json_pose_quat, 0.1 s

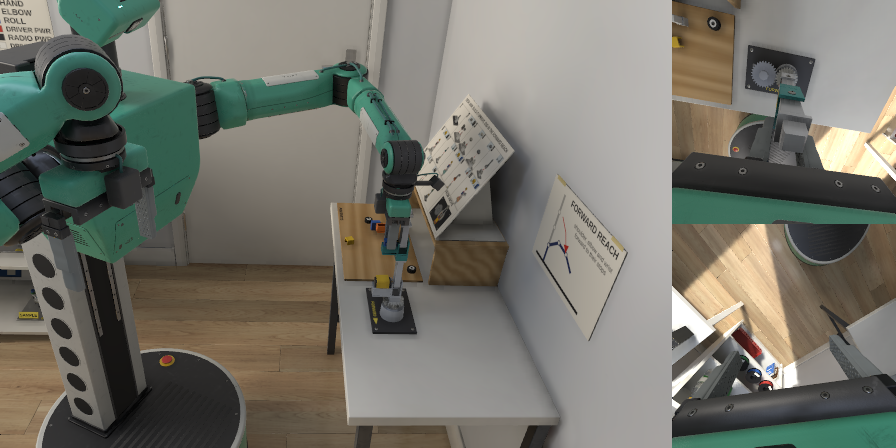R 399 -360 524, 1 -1 -100, 0 100 -1, 110. L 583 258 234, 0 0 -100, 44 -90 0, 26. Base. Camera 822 -742 903, -30 79 -53, 92 39 6
{"right": {"position": [0.399, -0.360, 0.524], "rotation": [0.005, -0.001, 1.000, -0.003], "gripper": 0.110}, "left": {"position": [0.583, 0.258, 0.234], "rotation": [0.001, 0.974, 0.227, -0.001], "gripper": 0.026}, "base": [0.000, 0.000, 0.000]}

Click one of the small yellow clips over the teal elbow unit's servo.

{"right": {"rotation": [0.006, -0.001, 1.000, -0.003]}, "left": {"position": [0.583, 0.259, 0.253], "rotation": [0.000, 0.974, 0.227, -0.002], "gripper": 0.033}}
